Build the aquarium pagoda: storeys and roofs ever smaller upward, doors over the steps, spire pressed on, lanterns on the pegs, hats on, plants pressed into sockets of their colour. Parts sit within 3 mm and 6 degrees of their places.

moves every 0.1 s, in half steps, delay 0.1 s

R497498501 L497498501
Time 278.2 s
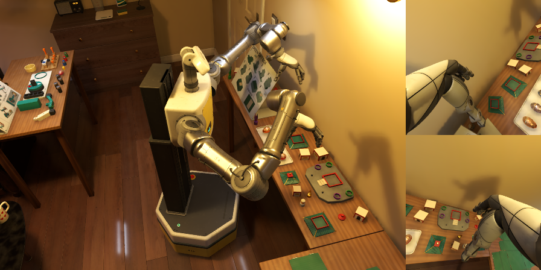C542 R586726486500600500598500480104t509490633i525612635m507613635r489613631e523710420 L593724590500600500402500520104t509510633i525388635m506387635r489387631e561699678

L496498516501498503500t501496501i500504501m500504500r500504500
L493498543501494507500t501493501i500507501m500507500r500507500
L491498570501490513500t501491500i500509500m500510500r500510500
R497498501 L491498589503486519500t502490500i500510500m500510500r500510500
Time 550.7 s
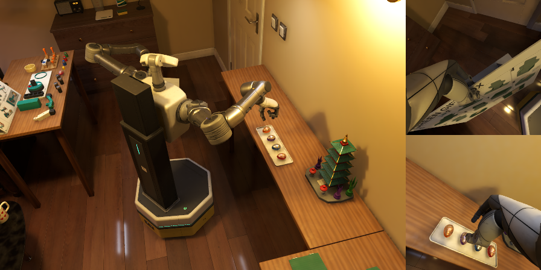C542 R568765568500600500599500513018t515526634i517575635m507547580r489544571e498709489 L384806743491587452484451414000t517458634i525446636m507445635r489446631e313724704

L502400501t504459477
L499400502t504459477
L499400502t504459477m498509496
L502400501t504459477
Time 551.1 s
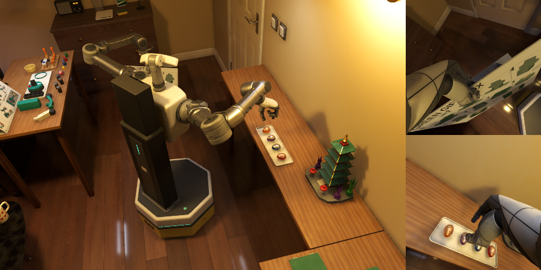C542 R568765568500600500599500513018t515526634i517575635m507547580r489544571e498709489 L384785743491587452484451414000t517458634i525445636m507445635r489446631e311724700

L504400500497502501500t504459477e509500515
L511400500t504459477e516498524
L519402501497504501500t504459477i494524488m501508495e524490532
L528406501499506502500t504459477e531486539
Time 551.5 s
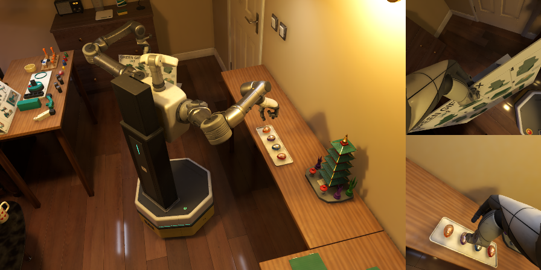C542 R568765568500600500599500513018t515526634i517575635m507547580r489544571e498709489 L385764743491587452483451415000t517458634i525445636m505445635r489446631e312723702

L539408501499510502500t504459477e541482547
L549412501499512502500t504459477e551478554
L558420500497514501500t504459477m499509496
L567430500498514499500t504459477
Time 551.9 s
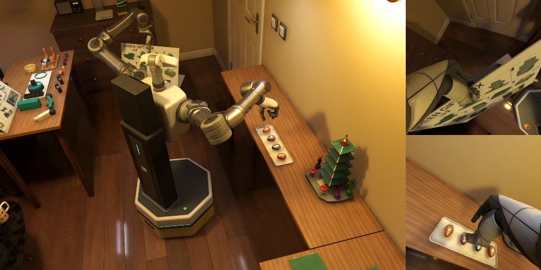C542 R568765568500600500599500513018t515526634i517575635m507547580r489544571e498709489 L394745744487587452477450416000t517458634i525445636m507445635r489446631e320720711

L576438499500516500500t504459477e570468551
L582446500500520500500t504459477e577466549
L588454497500520500500t504459477m498509495e581466545
L590468498500520500500t504459477
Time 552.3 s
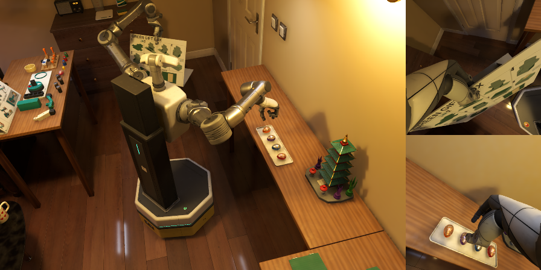C542 R568765568500600500599500513018t515526634i517575635m507547580r489544571e498709489 L411733744481587454466450420000t517458634i525445636m507445635r489446631e335713722

L591472499500522500500t504459477
L594476498500522500500t504459477
L594478498500520500500t504459477m500508496
L594478498500522500500t504459477
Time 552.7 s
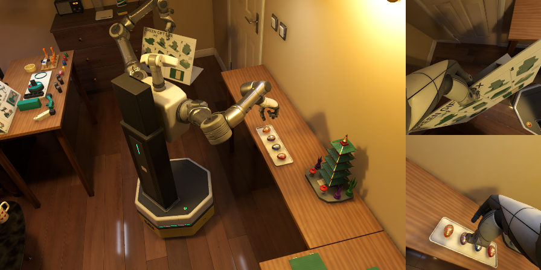C542 R568765568500600500599500513018t515526634i517575635m507547580r489544571e498709489 L431728745473587458454450427000t517458634i525445636m505445635r489446631e354707730

L591478499501522498500t504459477
L585482499501520498500t503459477
L572484498500516500500t503459477
L557486498500512500500t503459477e560484501
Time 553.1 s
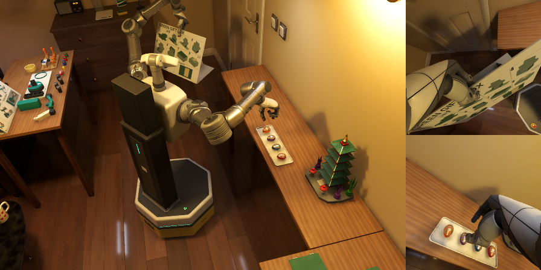C542 R568765568500600500599500513018t515526634i517575635m507547580r489544571e498709489 L450724745467587463443450435000t517458634i525445636m506445635r489446631e373703735

L541488500501510498500t503459477
L524492499501506498500t503459477
L509494499t503459477
L500496500t503459477i494523489
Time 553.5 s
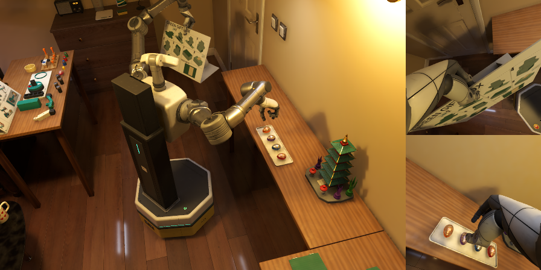C542 R568765568500600500599500513018t515526634i517575635m507547580r489544571e498709489 L459722745465587465439450439000t517458634i525445636m506445635r489446631e383701735

Lt503459477
Lt503459477
Lt503459477
Lt503459477
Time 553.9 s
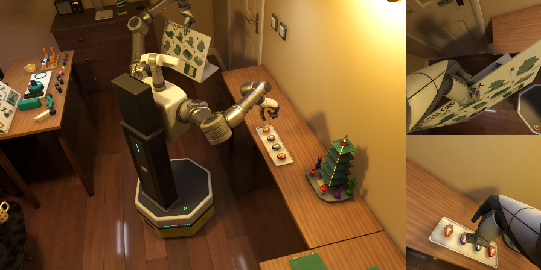C542 R568765568500600500599500513018t515526634i517575635m507547580r489544571e498709489 L459722745465587465439450438000t517458634i525445636m506445635r489446631e384701735

L494498498t503459477
Lt503459477
Lt503459477
Lt503459477
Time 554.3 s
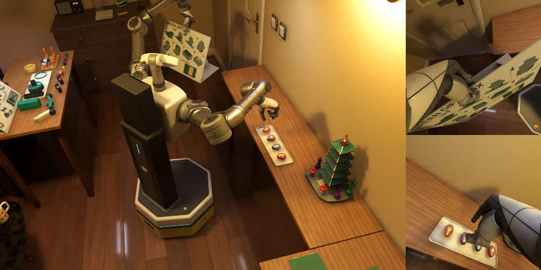C542 R568765568500600500599500513018t515526634i517575635m507547580r489544571e498709489 L458722745465587465439450438000t517458634i525445636m506445635r489446631e383701735

Lt502459477
Lt502459477
Lt502459477 B501498494
Lt502459477 B501496483
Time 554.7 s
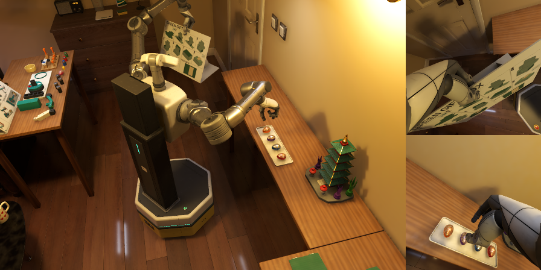C542 R568765568500600500599500513018t515526634i517575635m507547580r489544571e498709489 L458722745465587465439450438000t517458634i525445636m506445635r489446631e383701735

L501496498499502502500t502459477 B502492470
Lt502459477 B503489459
Lt502459477 B504486449
Lt502459477 B505484440
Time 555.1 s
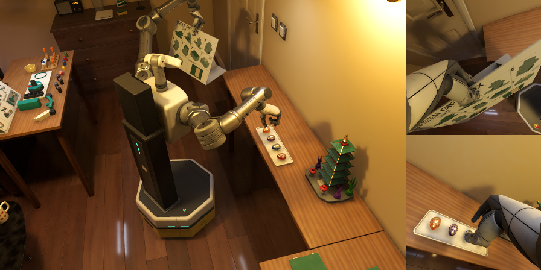C542 R568765552500600500600500503018t515526634i517575635m507547580r489544571e492709482 L477722739461587469433450446000t517458634i525445636m506445635r489446631e398701736

Lt502459477 B505481432
Lt502459477 B505480428
Lt502459477 B506479424
Lt502459477 B506479422
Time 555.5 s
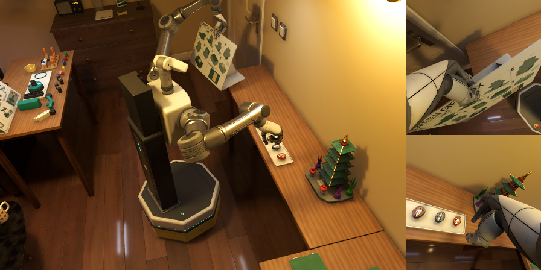C542 R563765517500600500598500482018t515526634i517575635m507547580r489544571e475709465 L512722719455586477423450461000t517458634i525445636m506445635r489446631e433701733

Lt502459477 B505479423
Lt502459477 B505480426
Lt502459477 B505481431
Lt502459477 B505483437
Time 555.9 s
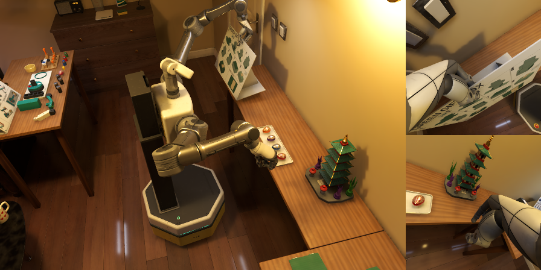C542 R549765481500600500592500460018t515526634i517575635m507547580r489544571e451709451 L546722689451586488416450479000t517458634i525445636m506445635r489446631e472701721

Lt501459477 B504485446
Lt501459477 B503488456
Lt501459477 B503491467
Lt501459477 B502495480
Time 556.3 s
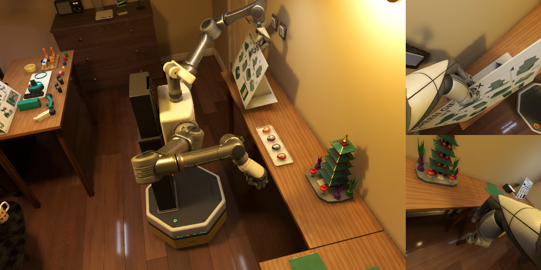C542 R536765459500600501585500447018t515526634i517575635m507547580r489544571e433709444 L564722666450586496414450492000t517458634i525445636m506445635r489446631e498701707

Lt501459477 B501498491
Lt501459477
Lt501459477
Lt501459477
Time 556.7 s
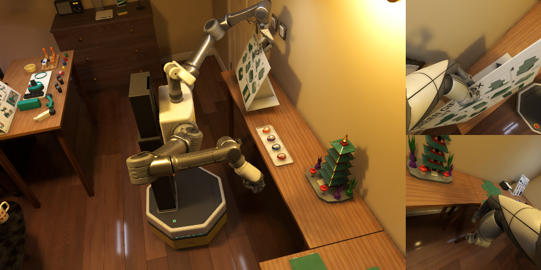C542 R533765456500600500583500445018t515526634i517575635m507547580r489544571e428709443 L567722662450586497414450494000t517458634i525445636m506445635r489446631e503701703

Lt501459477
Lt501459477
Lt501459477
Lt501459477
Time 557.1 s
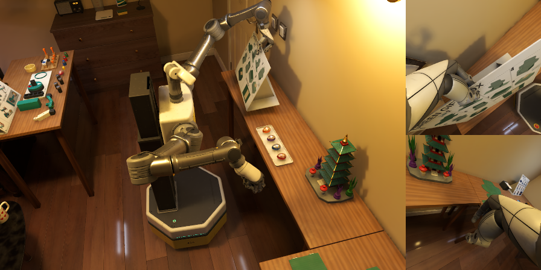C542 R533765456500600500583500445018t515526634i517575635m507547580r489544571e429709443 L567722662450587497414450494000t517458634i525445636m506445635r489446631e503701703

Lt501459477
Lt501459477
L497500501t501459477
L498510504500494500500t500459477
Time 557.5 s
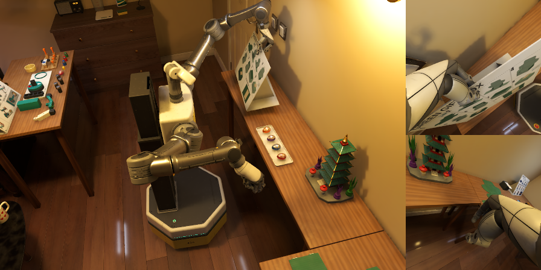C542 R533765456500600500583500445018t515526634i517575635m507547580r489544571e429709443 L566722662450587497414450494000t517458634i525445636m506445635r489446631e503701703

L501522509500486500500t500459477
L501534509500486500500t500459477
L501542507500488500500t500459477
L500540504t500459477
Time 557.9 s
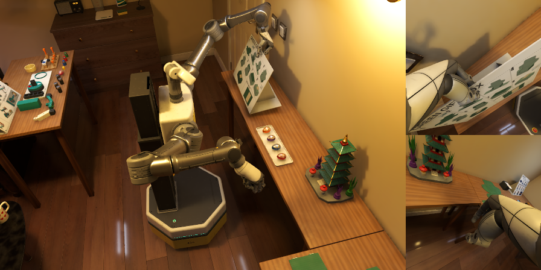C542 R533765456500600500583500445018t515526634i517575635m507547580r489544571e429709443 L567728663450587493414450487000t517458634i525445636m506445635r489445631e502703705

L497530503t500459477
L497514501t500459477
Lt500459477
Lt500459477
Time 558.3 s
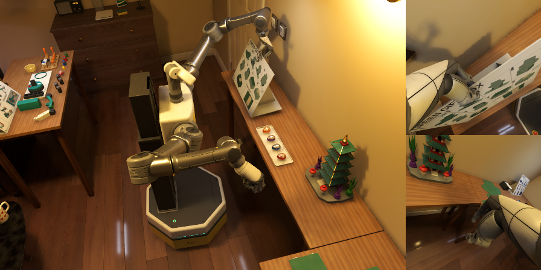C542 R533765457500600500583500445018t515526634i517575635m507547580r489544571e429709443 L567734664451587492415450485000t517458634i525445636m506445635r489445631e501706708

Lt500459477
Lt500459477
L499502502500498500500t500459477
L502506501t500459477
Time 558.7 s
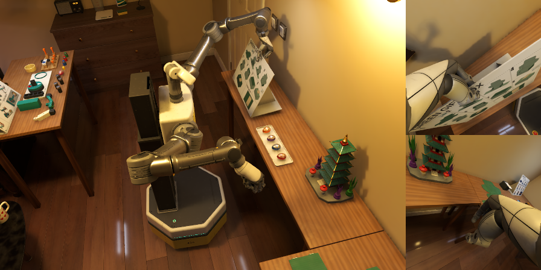C542 R533765456500600500583500445018t515526634i517575635m507547580r489544571e429709443 L567734664451587492415450485000t517458634i525445636m506445635r489446631e501706708

L504506502t500459477m500507497
L504506502t500459477
L504508502t500459477
L504508502t499459477m500508496
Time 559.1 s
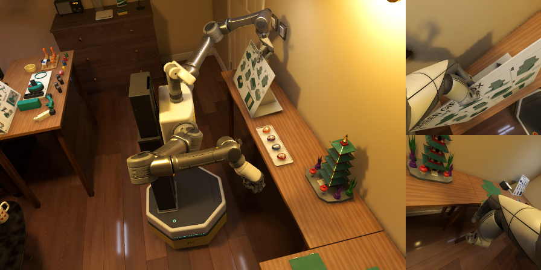C542 R533765456500600500583500445018t515526634i517575635m507547580r489544571e429709443 L568736664451587492415450485000t517458634i525445636m506445635r489445631e502707708

L504506502t499459477
L504506502t499459477
L504506502t499459477
L504506502t499459477
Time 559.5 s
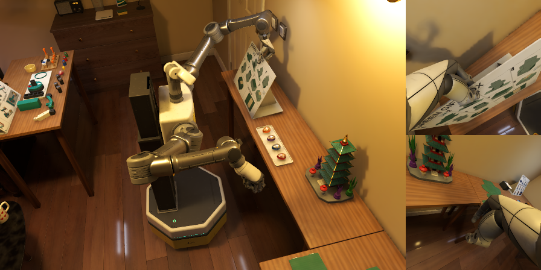C542 R533765456500600500583500445018t515526634i517575635m507547580r489544571e429709443 L570738664451587492415450485000t517458634i525445636m506445635r489445631e503708708

L504506502t499459477
L504508502t499459477
L504508502t499459477
L504508502t499459477
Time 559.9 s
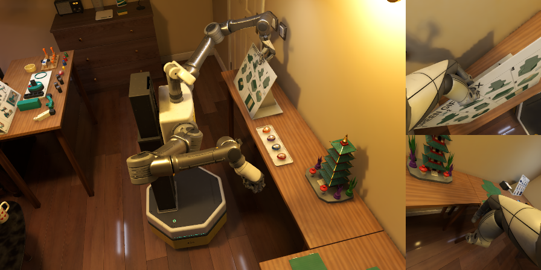C542 R533765456500600500583500445018t515526634i517575635m507547580r489544571e429709443 L571740664451587491415450485000t517458634i525445636m506445635r489445631e503708708

L504508502t499459477
L501506503t499459477
L497506501t499460477r500506497
L497506501t499460477
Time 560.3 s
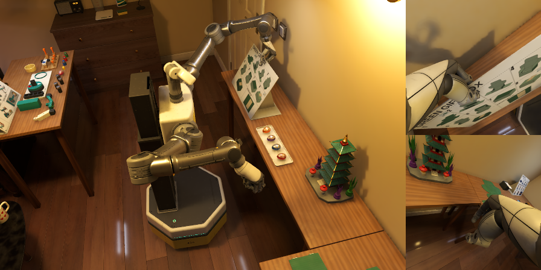C542 R533765456500600500583500445018t515526634i517575635m507547580r489544571e429709443 L572742665451587491415450485000t517458634i525445636m506445635r489445631e504709708

L497508501t499460477
L497496501t499459477
L497496501t499459477i494522489
Lt499459477
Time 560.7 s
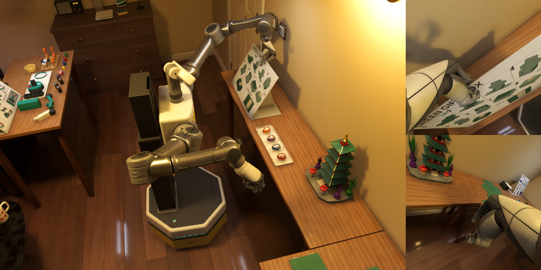C542 R533765456500600500583500445018t515526634i517575635m507547580r489544571e429709443 L572742665451587491415450485000t517458634i525445636m506445635r488445631e504710708

Lt498459477
Lt498460478
Lt498460478
L498500499t498476490i497513495m500504498r500503499
Lt500498500i500501500m500501500r500501500
Lt500501500i500499500m500499500r500499500
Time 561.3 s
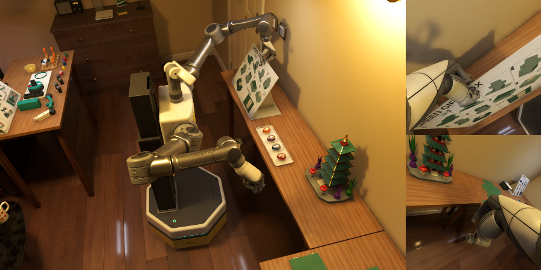C542 R533765456500600500583500445018t515526634i517575635m507547580r489544571e429709443 L572742665451587491415450485000t517458634i525445636m506445635r488445631e504710708

hold
Lt500499499i500497501m500499500r500498500
L496498500t500499499i501494501m500498500r500498500
Lt500502499i500493500m500495500r500495500
